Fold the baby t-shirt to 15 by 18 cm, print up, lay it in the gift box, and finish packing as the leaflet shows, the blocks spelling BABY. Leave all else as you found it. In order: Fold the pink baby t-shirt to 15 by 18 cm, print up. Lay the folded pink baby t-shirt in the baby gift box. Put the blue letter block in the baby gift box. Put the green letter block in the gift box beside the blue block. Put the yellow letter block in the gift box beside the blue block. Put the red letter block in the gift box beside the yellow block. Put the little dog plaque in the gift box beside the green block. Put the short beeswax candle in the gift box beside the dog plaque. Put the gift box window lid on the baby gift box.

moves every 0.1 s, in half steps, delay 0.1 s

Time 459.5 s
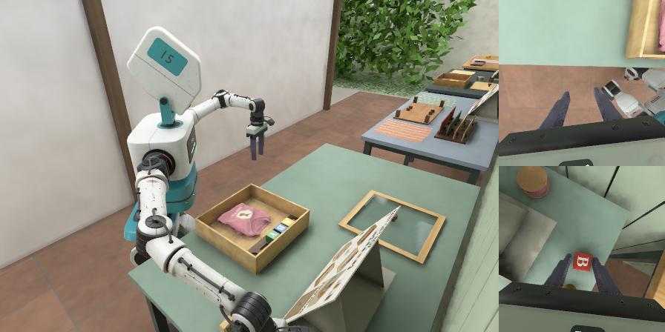C529 R519695330533593486463500407053e438621386 L504669581500600499447499415060e461609641

R500500500500500500460
R500500500500500500460
R500500500500500500460
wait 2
R500500500500500500490
R500500500500500500490
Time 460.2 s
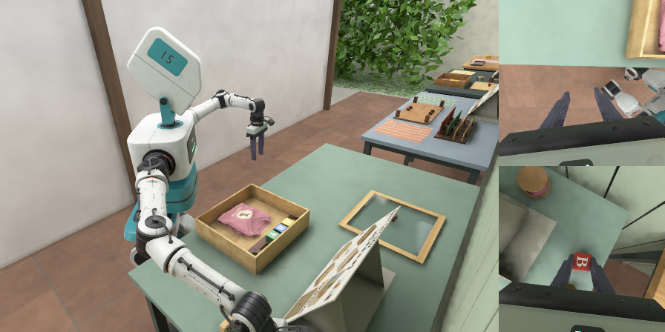C529 R519695330533593486462500407039e438621386 L504669581500600499447499415060e461609641

R500500500500500500490
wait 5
R496482501
R492460500
R490436499
R487422503
R480420513500498500500
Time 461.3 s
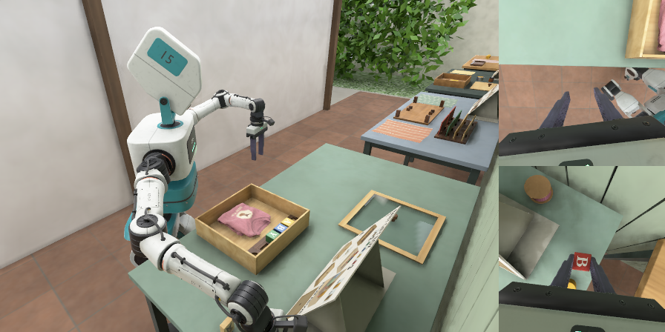C529 R517682330533593486463500407039e434619385 L504669581500600499447499415060e461609641

R474430526500496500500
R467448545502490501500
R463462562502486501500
R462470573502484501500e439524496
R467476576502482501500e451528499 Le499504502
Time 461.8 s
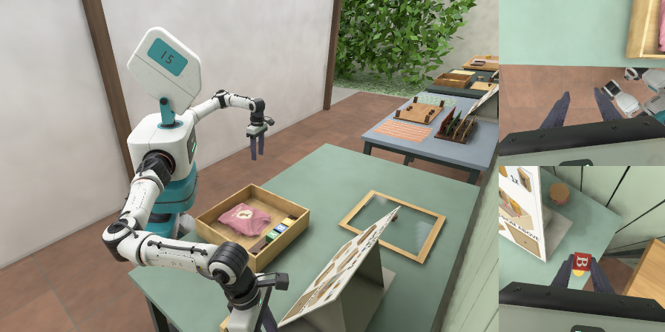C529 R508668344535593489472499404039e418622383 L504669581500600499447499415060e461610641

R481486580502478501500
R493496587502472501500
R501502589501470502500
R507500591502470501500
R508500593502470501500
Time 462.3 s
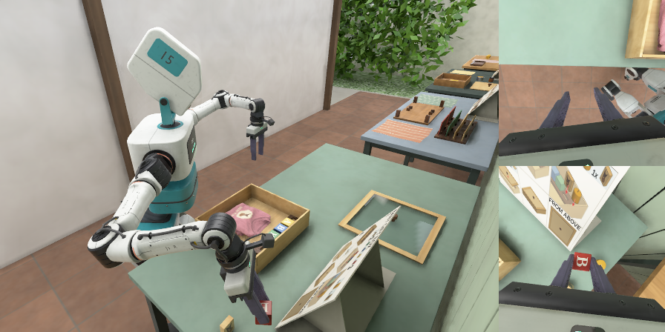C529 R506665367536593497496499400039e411625384 L504669581500600499447499415060e461610641

R508498595502470501500
R508496595502470501500
R507498591502472501500
R507498589502472501500
R507498589502470501500
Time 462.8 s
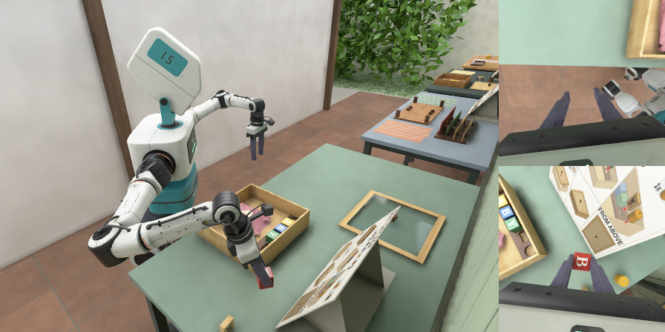C529 R509665394535593508524499403039e413624383 L504669581500600499447499415060e461610641

R507498591502470501500
R506496593502472501500
R509498591500472500500
R513502590501472498500
R520506586502476499500
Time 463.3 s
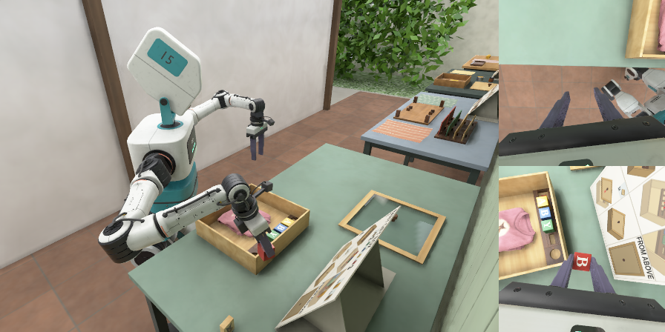C529 R512665420532593517549499413039e421621383 L504669581500600499447499415060e461610641

R525508583502482501500
R530508583500488500500e560472510 Le498500499
R533506584500490500500
R536504580501490498500
R535510578502488499500
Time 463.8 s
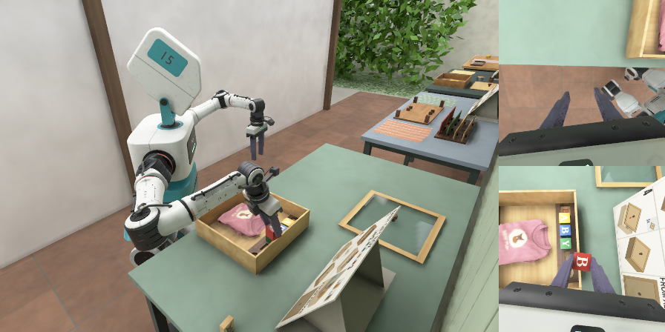C529 R521667445528593521561499421039e439613387 L504669581500600499447499415060e461610641

R537508578502488499500
R537506578500490500500
R537506578500490500500e568476539
R538506581501490498500e565478542
R538506581501488498500e564484546
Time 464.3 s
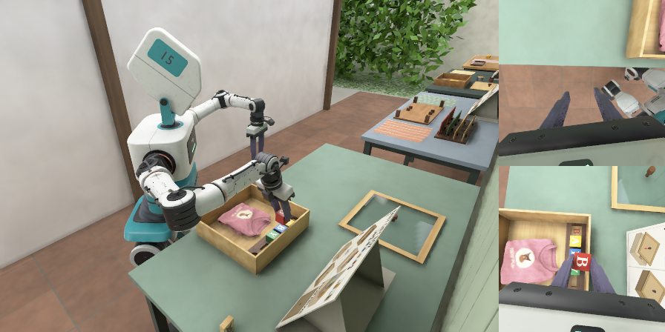C529 R531669466526593524569500427039e458607397 L504669581500600499447499415060e461610641

R537508578501488498500e561488550
R539518572501492498500
R537530562501496498500
R534534544502498499500
R526532528
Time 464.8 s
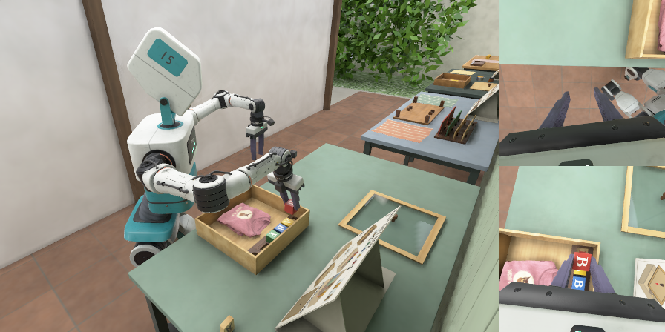C529 R541675484524593526574500432039e473607410 L504669581500600499447499415060e461610641

R513526512
R503522503
R501522498
R501522498
R500522500
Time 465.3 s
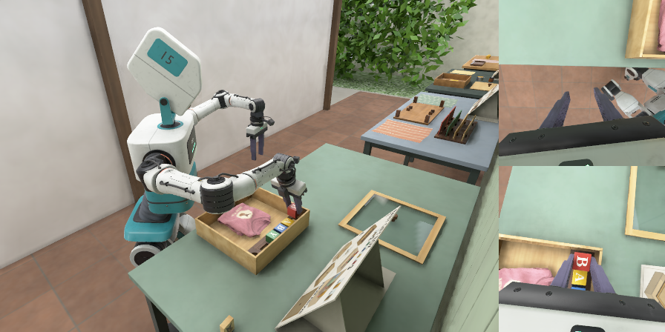C529 R543682486525593527574500432039e475610412 L504669581500600499447499415060e461610641

R500522500
R498522499e503504503
R498520499e500500500
R500510500
hold
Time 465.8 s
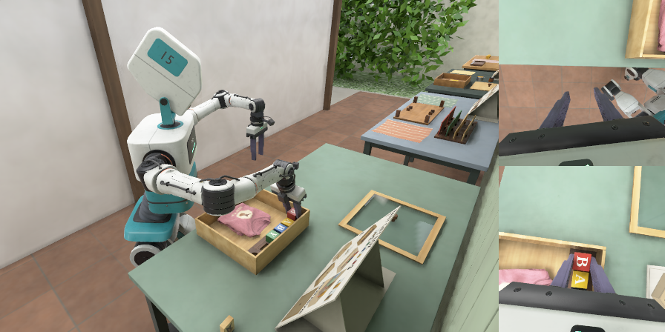C529 R543687486525593527573500432039e476611412 L504669581500600499447499415060e461610641

R500500500
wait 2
R501502498
R501504498
R502506499
R502506499
R502506501
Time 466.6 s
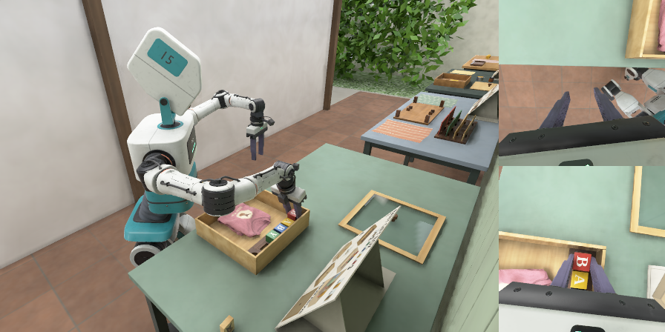C529 R543689485525593527574500432039e476612412 L504669581500600499447499415060e461610641

R502506501
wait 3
R500500500
R500502500
R500504500
R500506500
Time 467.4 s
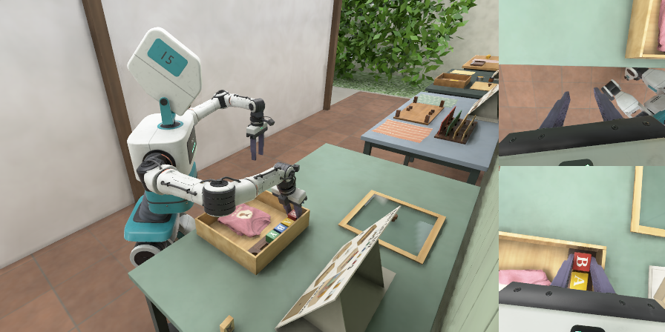C529 R543690485525593527573500432039e476613412 L504669581500600499447499415060e461610641

R500506500
R500506500
R498506499
R498508499
R500500500500500500500
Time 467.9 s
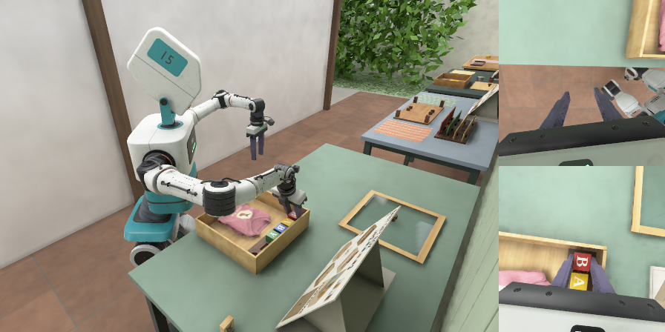C529 R544691486525593527574500432039e476613412 L504669581500600499447499415060e461610641

hold
R498496499
hold
hold
hold
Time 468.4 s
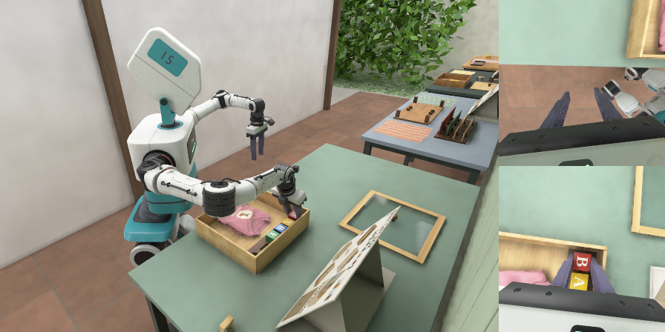C529 R544691486526593527573499432039e476613412 L504669581500600499447499415060e461610641

hold
R498500499499500502500
R498502499
R498504499
R500504500
hold
R500504500
hold
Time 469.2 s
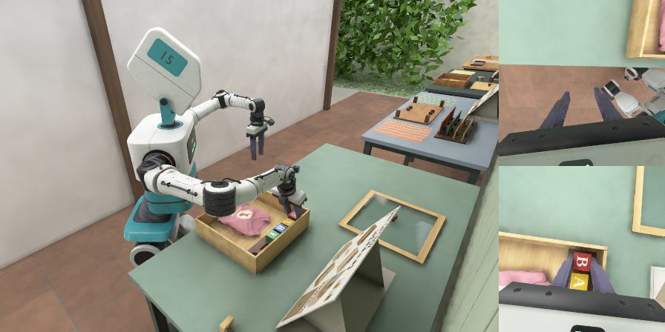C529 R544691486525593527573500432039e476613413 L504669581500600499447499415060e461610641

R500500500
R500502500
hold
R500502500
R500502500
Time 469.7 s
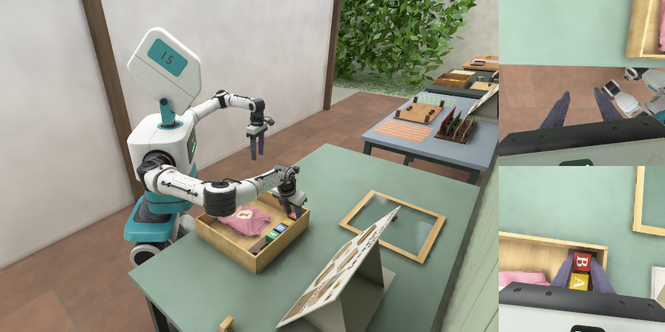C529 R544692486525593527573500432039e477614413 L504669581500600499447499415060e461610641

R500502500
R500502500
R500502500
R500502500
R500502500
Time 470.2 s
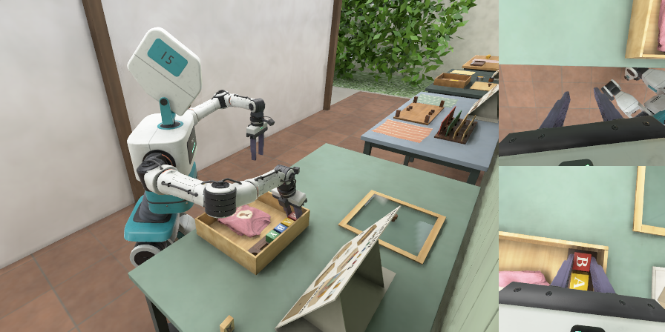C529 R544692486525593527573500432039e477614413 L504669581500600499447499415060e461610641

R500502500
R500502500
R500502500
R500504500
hold
hold
R500504500500500500514
R500504500500500500507
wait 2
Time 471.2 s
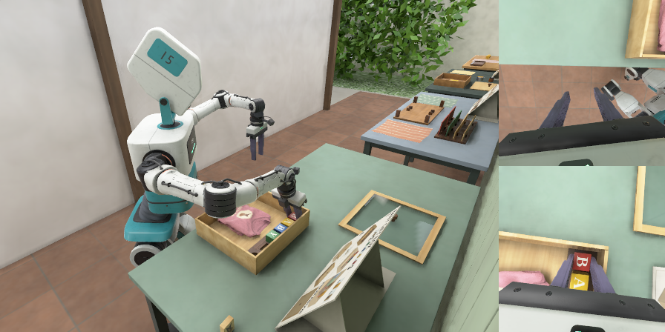C529 R543693486525593527574500432052e477614413 L504669581500600499447499415060e461610641

hold
hold
hold
hold
R500480500
R498460499
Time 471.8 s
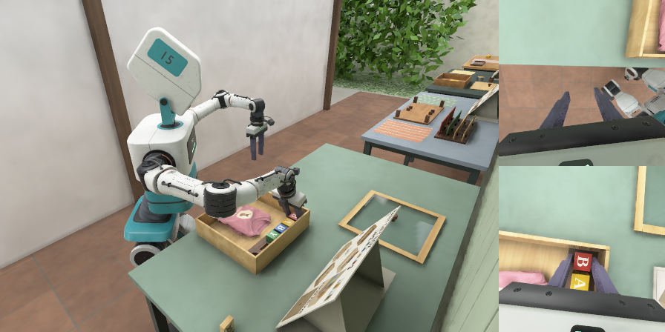C529 R544693486525593527573500432046e477614413 L504669581500600499447499415060e461610641

R495440495
R492432485
R482438468
R471450453498500501496
R465466439e452486456
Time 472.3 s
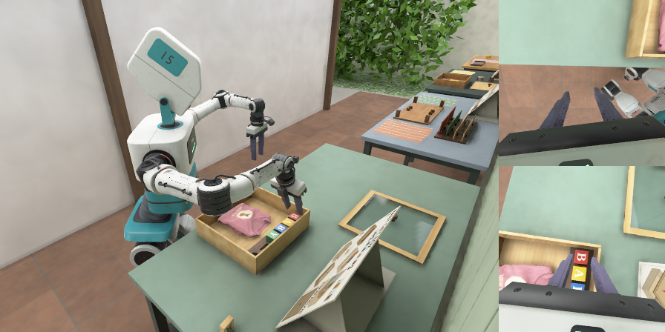C529 R540677481525593526573500432046e470608407 L504669581500600499447499415060e461610641

R460480431497498503500
R458490426494498507506
R458494426494498507500
R456498426492498506500
R454500425492500508500
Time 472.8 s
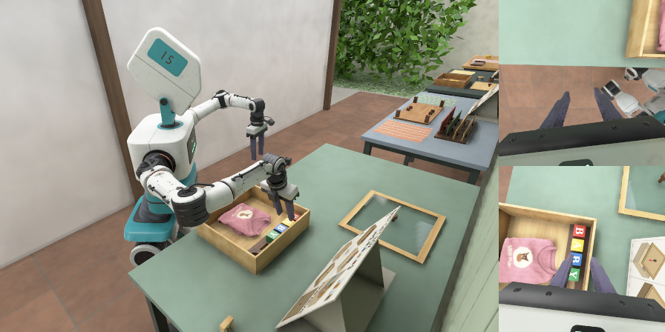C529 R529672461522595523574499433042e455609395 L504669581500600499447499415060e461610641

R454500424492500508500
R452498423492498506500
R453498421492498506500
R455496422492498508500
R456496424492498508500
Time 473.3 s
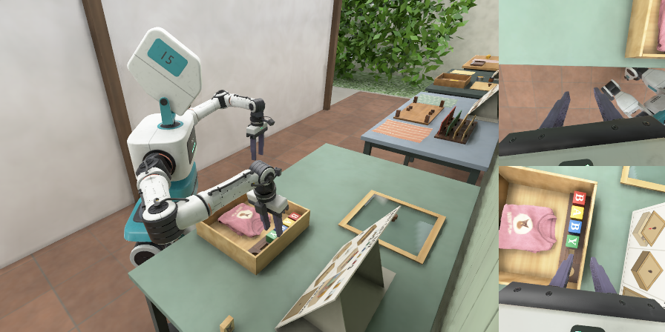C529 R515672439516597516575499434042e440614387 L504669581500600499447499415060e461610641

R456498424492500506500
R456500424492500506500
R456500424492498508500
R458500425492498508500
R458500425492500506500
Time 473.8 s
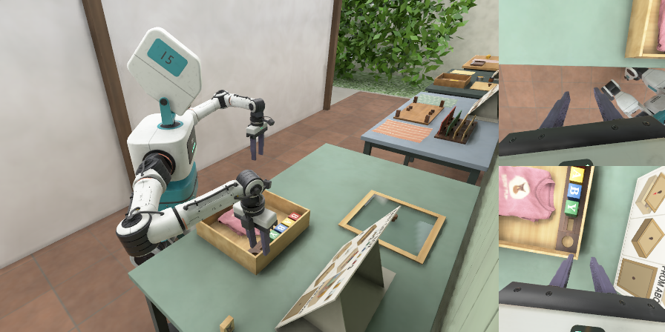C529 R503671418509599510576499435042e426619384 L504669581500600499447499415060e461610641

R457500422492500506500
R456500424492498508500
R456500424492498508500
R456500424492500506500e467522499 Le499500502
R461508423493500504500
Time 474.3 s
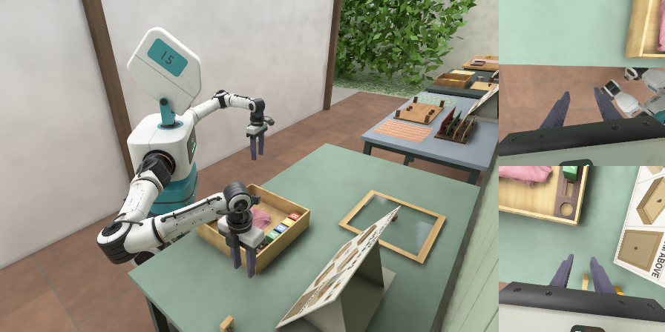C529 R491671396503600503577499436042e415624383 L504669581500600499447499415060e461610641

R468520425495498503500
R474532429
R478538434
R481534447
R485524463
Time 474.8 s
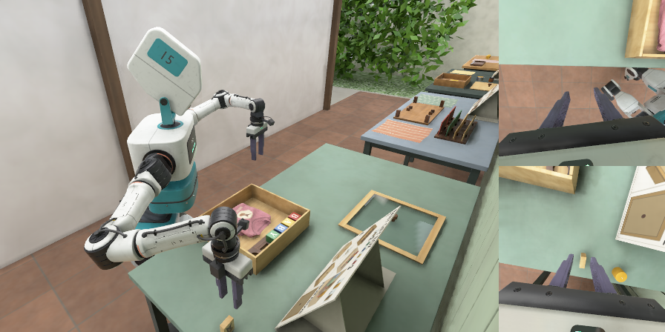C529 R482679377501600501577500437042e407628384 L504669581500600499447499415060e461610641

R493514481
R498504493
hold
hold
hold
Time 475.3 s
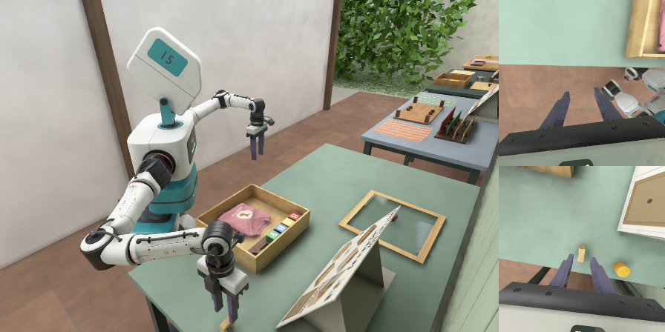C529 R481681373501600500577499437042e406628384 L504669581500600499447499415060e461610641

hold
R502500501
hold
R502500501
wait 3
R498506499500500500494
R494514498
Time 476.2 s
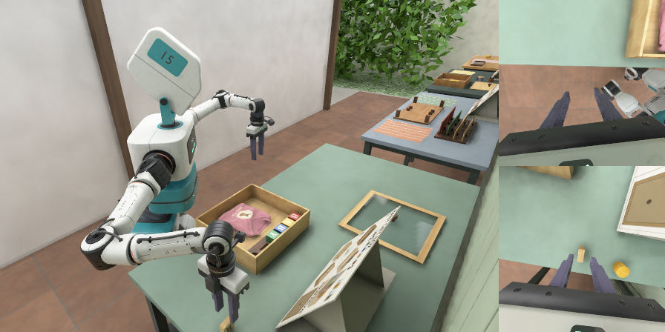C529 R481681373502600500577499437042e406628384 L504669581500600499447499415060e461610641

R495522497499500502493
R495526497e498510501
R496530499502500501493
R498532499
R501534498500500500500
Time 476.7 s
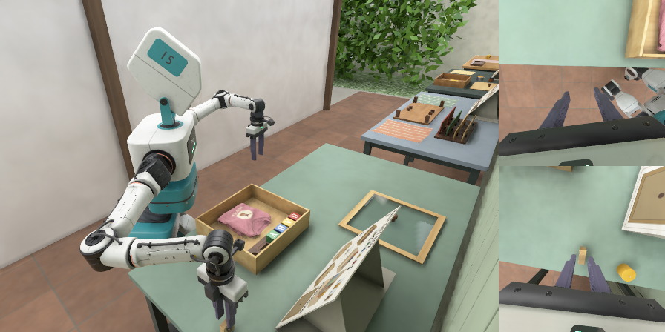C529 R480689373501600501577500437029e405629385 L504669581500600499447499415060e461610641

R502532499
R500526500
R500518500
R500510500
hold
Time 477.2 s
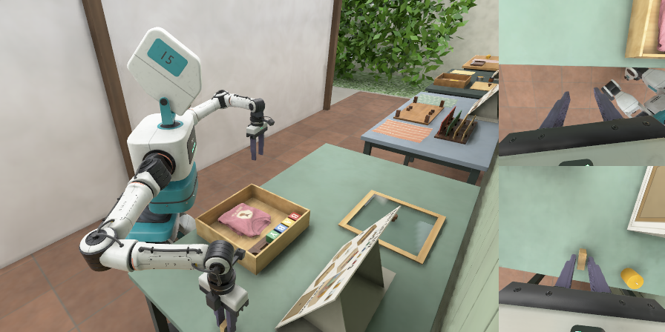C529 R480695372501600501577500437029e404629385 L504669581500600499447499415060e461610641

hold
R500498500500500500493
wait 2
R500500500500500500493
hold
R500500500500500500493
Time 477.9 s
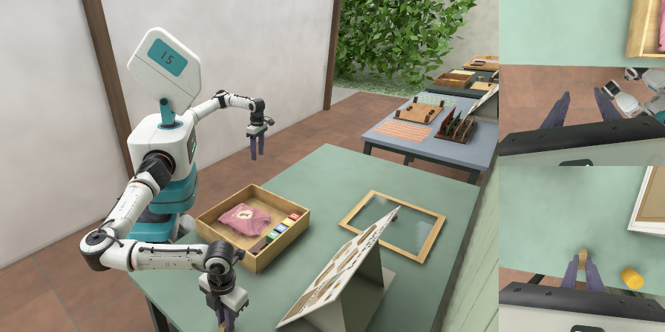C529 R480695372501600501577500437017e404629385 L504669581500600499447499415060e461610641

hold
R500500500500500500493
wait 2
R500482500
R500462500
R500444500
R499430498
R498422499
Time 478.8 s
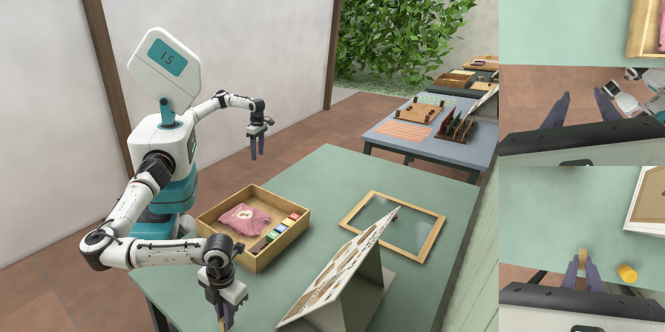C529 R480683372501600501577500437017e405628384 L504669581500600499447499415060e461610641

R501424504
R507440519
R513458535
R518476555e525496498
R523492568500502500500
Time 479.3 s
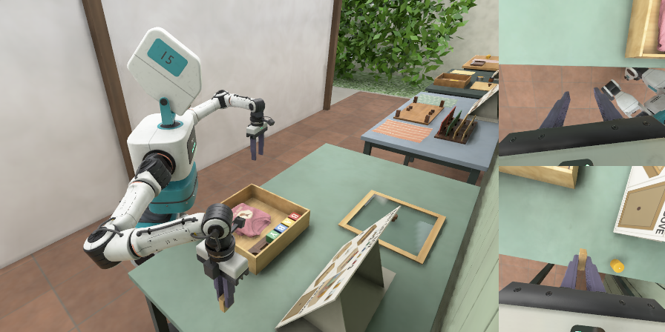C529 R482669378501600500577500437017e411626384 L504669581500600499447499415060e461610641

R526496573
R526498573
R529496576502502501500
R529496578
R527496578
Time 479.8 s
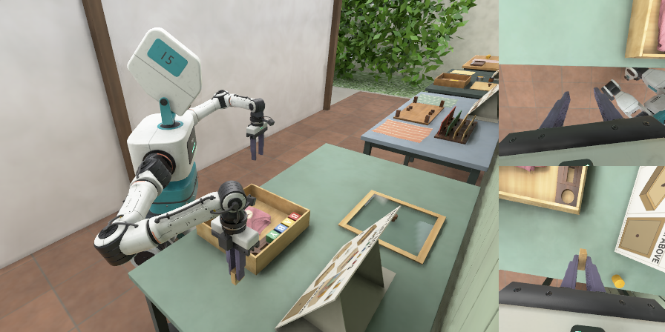C529 R490668401500600500576500435017e420622383 L504669581500600499447499415060e461610641

R525496575502502499500
R525496575
R527496576
R528496574
R528500574500502500500e550470513
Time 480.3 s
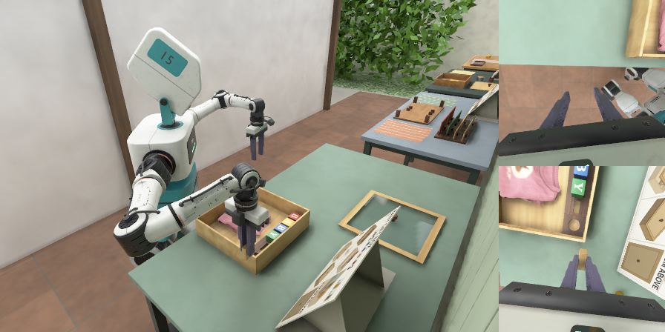C529 R497667420500600500576500434017e433616385 L504669581500600499447499415060e461610641

R528506574
R530510572
R528518572502502499500
R527522569
R526530565
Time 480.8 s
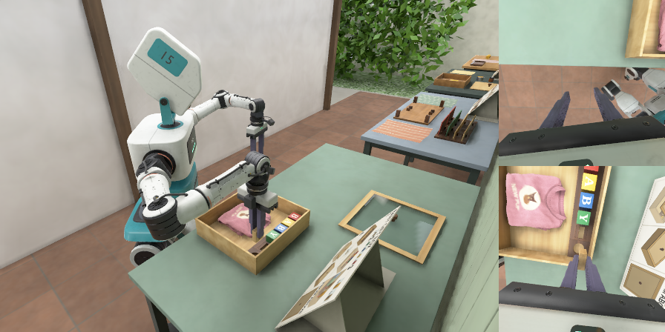C529 R505670440500600500574500433017e449609392 L504669581500600499447499415060e461610641

R526534557
R517536536
R508534515e512502507
R503528503e500498500
R501522498e497504497
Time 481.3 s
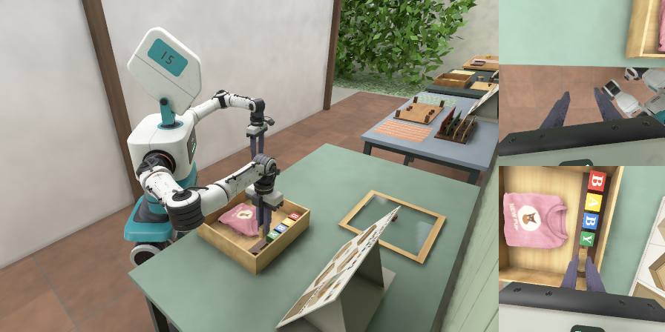C529 R510679451501600501574500433017e457609396 L504669581500600499447499415060e461610641

R501520498500502500500
R501520498
R500522500
R500522500
R500522500
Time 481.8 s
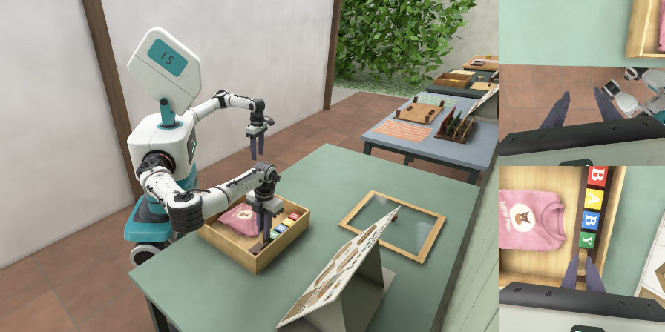C529 R510685450501600501574500432017e457611396 L504669581500600499447499415060e461610641

R500520500
R500512500
hold
hold
hold
hold
